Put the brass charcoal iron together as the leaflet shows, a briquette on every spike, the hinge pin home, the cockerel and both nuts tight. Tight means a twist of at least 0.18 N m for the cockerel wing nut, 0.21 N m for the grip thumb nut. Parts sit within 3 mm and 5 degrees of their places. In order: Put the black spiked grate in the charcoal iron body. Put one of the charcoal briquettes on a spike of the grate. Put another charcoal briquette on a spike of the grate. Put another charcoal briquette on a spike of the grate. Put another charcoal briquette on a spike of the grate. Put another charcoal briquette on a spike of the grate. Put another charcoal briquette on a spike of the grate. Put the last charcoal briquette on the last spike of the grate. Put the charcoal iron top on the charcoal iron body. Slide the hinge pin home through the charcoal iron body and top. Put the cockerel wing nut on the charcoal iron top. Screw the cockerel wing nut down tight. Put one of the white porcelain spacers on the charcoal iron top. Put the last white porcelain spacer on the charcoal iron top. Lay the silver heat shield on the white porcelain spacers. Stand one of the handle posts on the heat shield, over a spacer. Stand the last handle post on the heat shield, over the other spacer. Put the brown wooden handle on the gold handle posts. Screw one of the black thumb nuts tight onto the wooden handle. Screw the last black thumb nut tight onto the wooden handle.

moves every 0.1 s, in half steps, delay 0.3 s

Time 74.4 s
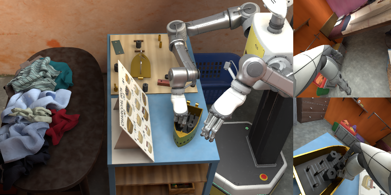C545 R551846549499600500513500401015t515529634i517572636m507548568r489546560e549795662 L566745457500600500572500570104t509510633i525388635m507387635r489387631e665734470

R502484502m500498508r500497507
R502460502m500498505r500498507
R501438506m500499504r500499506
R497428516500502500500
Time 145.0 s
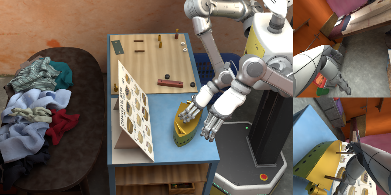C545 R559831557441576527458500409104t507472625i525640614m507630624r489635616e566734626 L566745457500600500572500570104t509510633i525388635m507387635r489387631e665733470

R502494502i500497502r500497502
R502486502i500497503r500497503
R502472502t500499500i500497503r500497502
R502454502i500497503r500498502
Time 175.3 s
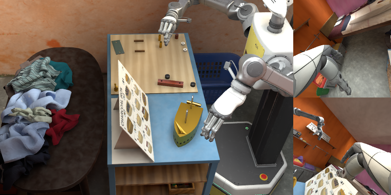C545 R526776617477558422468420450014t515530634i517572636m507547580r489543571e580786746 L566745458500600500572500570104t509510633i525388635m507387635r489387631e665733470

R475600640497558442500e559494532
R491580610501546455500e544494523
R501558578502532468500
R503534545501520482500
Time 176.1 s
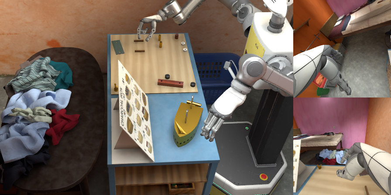C545 R505813672474573436403479515014t515530634i517572636m507547580r489543571e606785762 L566744458500600500572500570104t509510633i525388635m507387635r489387631e665733470

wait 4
R504488499
R502480500
R496482501502500498500
R485490503
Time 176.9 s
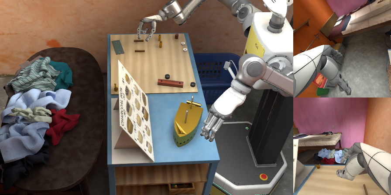C545 R505813672474573437403479516014t515530634i517572636m507547580r489543571e606785762 L566745458500600500572500570104t509510633i525388635m507387635r489387631e665733470

R460494504506496499500
R434498505510494500500
R410496503515490499500
R394496498519488498500
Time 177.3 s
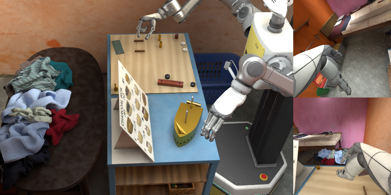C545 R503810672475574438403480515014t515530634i517572636m507547580r489543571e605783762 L566744458500600500572500570104t509510633i525388635m507387635r489387631e665733470

R393494493521488498500
R399494486521488498500
R410494480523488498500
R422494472522488500500e422476430
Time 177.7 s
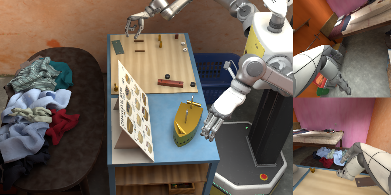C545 R486811673480580443402480506014t515530634i517572636m507547580r489543571e591779755 L566745458500600500572500570104t509510633i525388635m507387635r489387631e665733470

R434494465522488500500e428478429
R443494458523488498500e433486424
R457496451523488498500e440490423
R466496442523488498500
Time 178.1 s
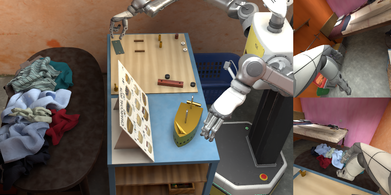C545 R466811669487588454402482494014t515530634i517572636m507547580r489543571e574774741 L566745458500600500572500570104t509510633i525388635m507387635r489387631e666733470

R480496437521488498500
R491496431520488500500
R503496423520488500500
R513498415521488498500
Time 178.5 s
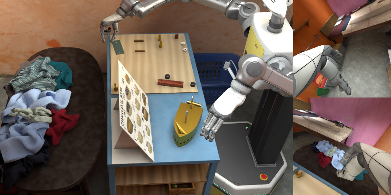C545 R456811659493594467403486482014t515530634i517572636m507547580r489543571e562771726 L566745457500600500572500570104t509510633i525388635m507387635r489387631e666733471

R526498407521488498500e472480435
R535498403521488498500
R546496401521488498500
R549496404519488498500
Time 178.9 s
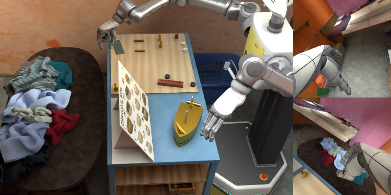C545 R456810644497598481405491471014t515530634i517572636m507547580r489543571e555769713 L566745457500600500572500570104t509510633i525388635m507387635r489387631e666733471

R546498419515490499500
R536498442510492500500
R522502470504496499500
R511506488
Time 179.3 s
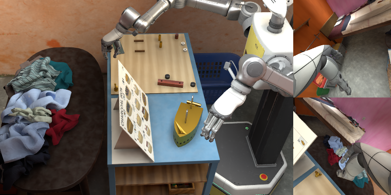C545 R464810623499600496407498462014t515530634i517572636m507547580r489543571e550765701 L566745457500600500572500570104t509510633i525388635m507387635r489387631e666733471

R504520499
R504536503500500500500e496514491
R502556502 Le491508494
R502570502
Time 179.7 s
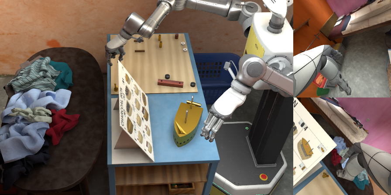C545 R469811615500600500409500459014t515530634i517572636m507547580r489543571e549765696 L566745457500600500572500570104t509510633i525388635m507387635r489387631e666733471

R504580503
R504584503
R502576502
R502562502
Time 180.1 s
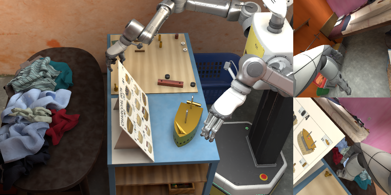C545 R469822615500600501409500459014t515530634i517572636m507547580r489543571e548769696 L566745457500600500572500570104t509510633i525388635m507387635r489387631e666733470

R504544501
R502524500
R502510502
hold
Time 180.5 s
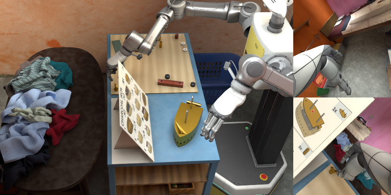C545 R469838615500600500409500459014t515530634i517572636m507547580r489543571e549779695 L566745457500600500572500570104t509510633i525388635m507387635r489387631e666733470

hold
hold
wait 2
R501498504
hold
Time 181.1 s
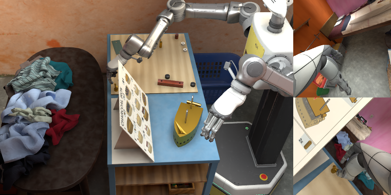C545 R469842615500600500409500459014t515530634i517572636m507547580r489543571e549782695 L566745457500600500572500570104t509510633i525388635m507387635r489387631e666733470

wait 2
R504506503
R504516501
R504534501
R502544500
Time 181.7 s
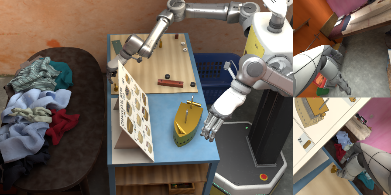C545 R469842615500600500409500459014t515530634i517572636m507547580r489543571e549782695 L566745457500600500572500570104t509510633i525388635m507387635r489387631e666733470

R502540502
R502526502500498500500
R504512503
R504502501
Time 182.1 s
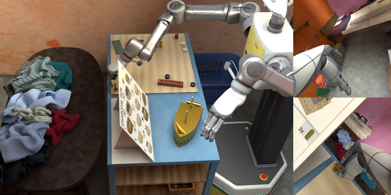C545 R470848615500600500409500459014t515530634i517572636m507547580r489543571e549786694 L566745457500600500572500570104t509510633i525388635m507387635r489387631e666733470

hold
hold
Rt500503500i500496500
Rt501504500i500494500
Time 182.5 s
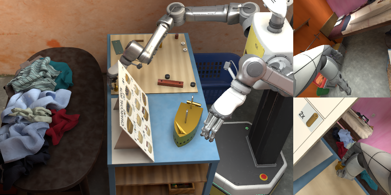C545 R470852615500600500409500458014t515530634i517572636m507547580r489543571e549788694 L566745457500600500572500570104t509510633i525388635m507387635r489387631e666733470

Ri500494500
Rt501503501i501494500
Rt501503501i501494500
Rt501504500i501494500
Rt501506500i500494500
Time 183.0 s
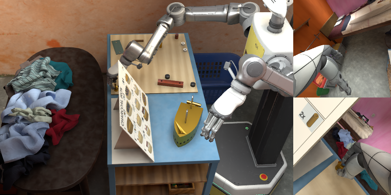C545 R470852615500600500409500458007t516533634i517567636m507547580r489543571e549788694 L566745457500600500572500570104t509510633i525388635m507387635r489387631e666733470

Rt501506500
Rt501503500i500500499
Rt500505498i501492497m500500499r500500499
Rt501510496i502487495m500500497r500500497
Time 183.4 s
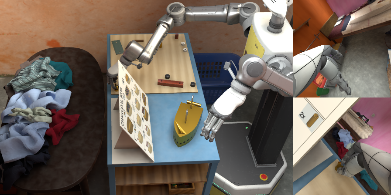C545 R470852615500600500409500458000t516538635i517560636m507547580r489543571e549788694 L566745457500600500572500570104t509510633i525388635m507387635r489387631e666733470

Rt501514495i503483494m500500496
Rt501515495r500500497
Rt501515495m500500497r500500497
Rt501515495m500500497r500500497
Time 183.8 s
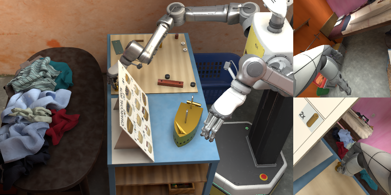C545 R470852615500600500409500458000t517539635i518558636m507547579r489543570e549788694 L566745457500600500572500570104t509510633i525388635m507387635r489387631e666733470

Rt501515495m500500497r500501497
R501490504t501515495m500500497r500501497
R501478506t501515495m500500497r500501497e496482499
R508468510t501515495m500500497r500501497
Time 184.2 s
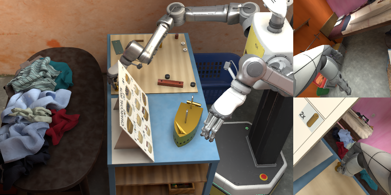C545 R470852615500600500409500458000t517539634i518558636m507547575r489543566e549788694 L566745457500600500572500570104t509510633i525388635m507387635r489387631e666733470

R518466512500494500500t501515495m500500497
R535464517498486500500t501515495m500501497r500501498
R556464525498480500500t501515495r500501499
R577464533500472500500t501515495m500501499r500501499
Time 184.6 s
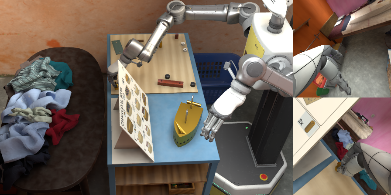C545 R470849616500600501409500458000t517539634i518558636m507547571r489545562e549785695 L566745457500600500572500570104t509510633i525388635m507387635r489387631e665734470

R591460536500466498500t501515495
R599456536500462498500t501515495e530456575
R602456530500460498500t501515495e531452569
R599458513500460498500t501515495e528456552
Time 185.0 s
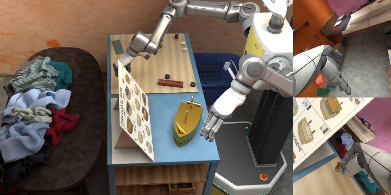C545 R480842620499600500416499446000t517539634i518558636m507548568r489546560e553781708 L566745457500600500572500570104t509510633i525388635m507387635r489387631e665734470

R590460489501460496500t501515495
R576466458501460496500t501515495
R563470427499462496500t501515495
R555476407498464498500t501515495i502486495
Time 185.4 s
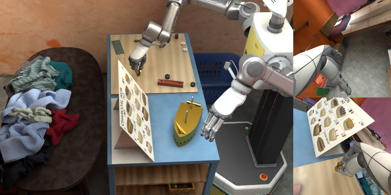C545 R501833626498600500434499425000t517539634i518558636m507549568r489546560e560772723 L566744457500600500572500570104t509510633i525388635m507387635r489387631e665734470

R550478400500466498500t501515495
R548478399500466498500t501515495e465484420
R547476397500466500500t501515495e467484416
R546476399498466500500t501515495e471486411
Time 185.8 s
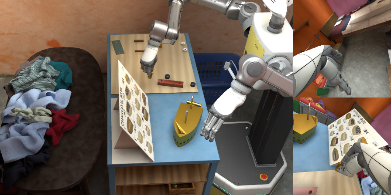C545 R514827612500600500456500410000t517539634i518558636m507549568r489546560e557768718 L566745457500600500572500570104t509510633i525388635m507387635r489387631e665734470

R546478399498466500500t501515495
R544476401498468500500t501515495
R546478399500468500500t501515495
R546478401500468500500t501515495
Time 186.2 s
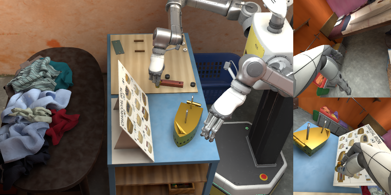C545 R524823590500600501479501402000t517539634i518558636m507549568r489546560e550764700 L566745457500600500572500570104t509510633i525388635m507387635r489387631e665734470

R546476399498468502500t501515495
R546478401498468502500t501515495e499500392
R546478401498466500500t501515495e506498387
R546478401498466500500t501515495
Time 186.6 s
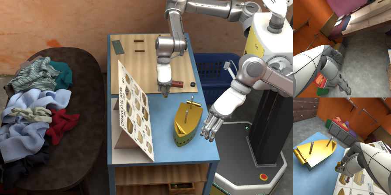C545 R533819569500600501503501400000t517539634i518558636m507549568r489546560e546763680 L566745457500600500572500570104t509510633i525388635m507387635r489387631e665734470

R546478401498468500500t501515495
R542480410500472502500t501515495
R537486424500476502500t501515495
R527504446500482502500t501515495
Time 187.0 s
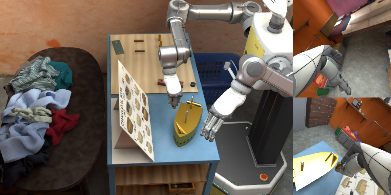C545 R542815547500600500528500404000t517539634i518558636m507549568r489546560e547763657 L566745457500600500572500570104t509510633i525388635m507387635r489387631e665734470

R516528469498488500500t501515495
R509552485t501515495e509532475
R503570496t501515495e502538490
R502568502500500502500t501515495
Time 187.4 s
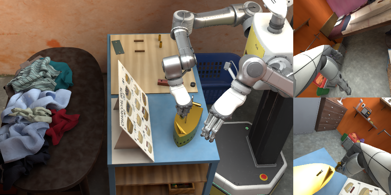C545 R550813531500600501544501410000t517539634i518558636m507549568r489546560e553765638 L567745457500600500572500570104t509510633i525388635m507387635r489387631e665734470

R502548502t501515495
R504526503t501515495
Rt501515495
Rt501515495
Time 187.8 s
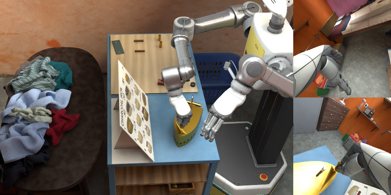C545 R550826528500600500547500412000t517539634i518558636m507549568r489546560e554772635 L566745457500600500572500570104t509510633i525388635m507387635r489387631e665734470

Rt501515495
Rt501515495
R502498500496500497500t501515495
R502500500491500494500t501515495
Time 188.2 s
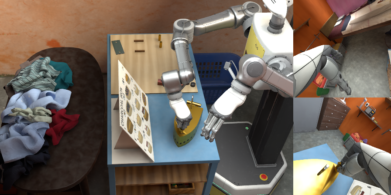C545 R550830528500600500547500412000t517539634i518558636m507549568r489546560e554774635 L566745457500600500572500570104t509510633i525388635m507387635r489387631e665734470

R502502502491500494500t501515495
R501502504494500497500t501515495
R504502503t501515495
R504504501t501515495
R504508501t501515495
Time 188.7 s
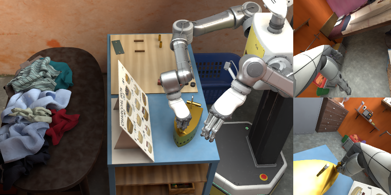C545 R550830528503600496547495412000t517539634i518558636m507549568r489546560e553777636 L566745457500600500572500570104t509510633i525388635m507387635r489387631e665734470

R502510502t501515495
R502508502t501515495
R502508502t501515495
R504506503t501515495
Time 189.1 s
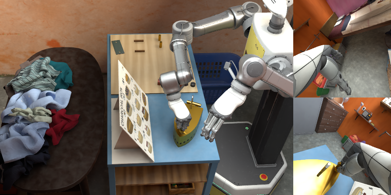C545 R551832528503600495547494412000t517539634i518558636m507549568r489546560e553778637 L566745457500600500572500570104t509510633i525388635m507387635r489387631e665734470

Rt501515495
Rt501515495
Rt501515495
Rt501515495
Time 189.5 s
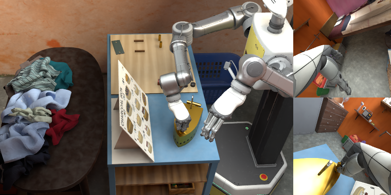C545 R550834528503600495547494412000t517539634i518558636m507549568r489546560e553780637 L566745457500600500572500570104t509510633i525388635m507387635r489387631e665734470

R502498502t501515495
Rt501515495
Rt501515495
Rt501515495
Rt501515495
Rt501515495
Rt501515495
Rt501515495
Rt501511496i502490496
Rt500503499i500497499
Rt500499500i500501500
hold
Ri500501500
Rt500499500i500501500
Rt499497500i499503500
Rt499493500i499510499m500500502r500499504
Rt499491499i499511499m500500505r500497506
Rt498490500i499512500m500499504r500497507
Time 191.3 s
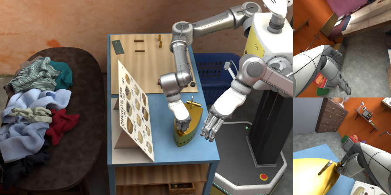C545 R550834528503600495547494412002t516536635i517560636m507549568r489546560e553780637 L566745457500600500572500570104t509510633i525388635m507387635r489387631e665734470

Rt498490500i499510500m500499507r500499506
Rt499490500i500510500m500500505r500500505
Rt499492500i500509500m499501504
Rm499500502
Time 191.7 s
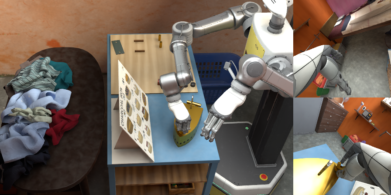C545 R550834528503600495547494412018t514526634i516573635m507548573r489543567e553780637 L566745457500600500572500570104t509510633i525388635m507387635r489387631e665734470

Rt500499500m500499503
Rm500500502
Rm500500502
R507498497502502502500
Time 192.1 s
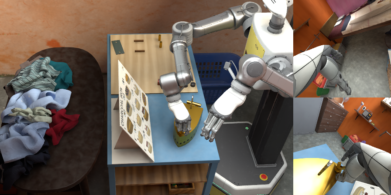C545 R550834528503600495547494412032t513517634i516583635m506547579r489543571e553780637 L566745457500600500572500570104t509510633i525388635m507387635r489387631e665734470

R509498494504506503500
R512496490504506503500
R510494492504506503500
R510494492504506503500
R511494494504506503500
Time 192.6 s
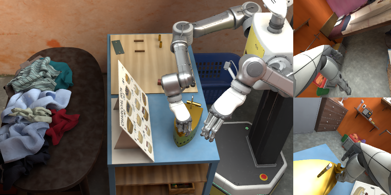C545 R551834527502600497544496410032t513517634i516584635m507547580r489543571e553779636 L566745457500600500572500570104t509510633i525388635m507387635r489387631e665734470

R518496500
R526496503
R528498501
R526498493
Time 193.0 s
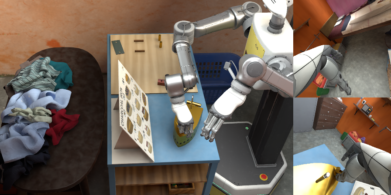C545 R553833525501600500541500409032t513517634i516584635m507547580r489543571e554777634 L566745457500600500572500570104t509510633i525388635m507387635r489387631e665734470

R522498484t500502500
R517498477t501504500
R509498475e515492464
R499498475t501506499e517486465 Le494504497
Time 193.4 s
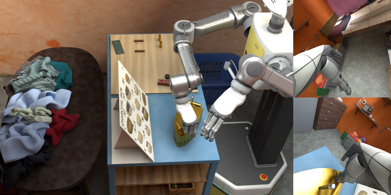C545 R558833524500600500541500409035t513515634i516584635m507547580r489543571e554776634 L566745458500600500572500570104t509510633i525388635m507387635r489387631e665734470

R490498478t501506499e517488465
R483496482e516490469 Le500492500
R478498490e515496476
R474496497e510492482
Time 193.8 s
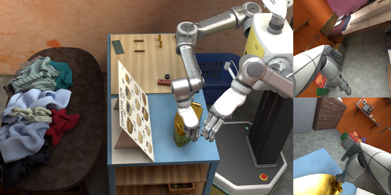C545 R559833519501600500541500409032t513517634i516584635m507547580r489543571e557774628 L566745457500600500572500570104t509510633i525388635m507387635r489387631e664735470

R474500507t500499501e506496491 Le494506499
R475500513e500498500
R477500522t499497501e494498509
R486502528t499495500
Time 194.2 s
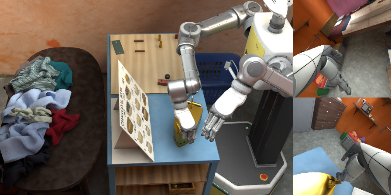C545 R554833516500600500541500409027t514522633i516584635m507547580r489543571e559772624 L567745458500600500572500570104t509510633i525388635m507387635r489387631e665734470

R496500532t499494500
R504498531t499494500
R513498529t499495500
R522498523t499496500
